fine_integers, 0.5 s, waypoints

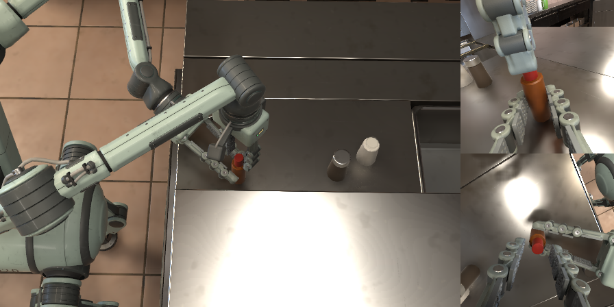R 620 -40 122, 0 0 -100, -76 65 0, 37. L 613 -34 48, 74 -61 -30, -64 -77 0, 26. Camera 616 -558 1182, -1 44 -90, 100 2 0
62033,-3985,12199,13076,-28547,-17,3709,61278,-3379,4764,21202,-7634,15624,2570

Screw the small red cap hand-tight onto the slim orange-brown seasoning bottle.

61005,-1648,15011,21031,-23338,-20,5405,64174,-3458,4886,21193,-7630,15634,0
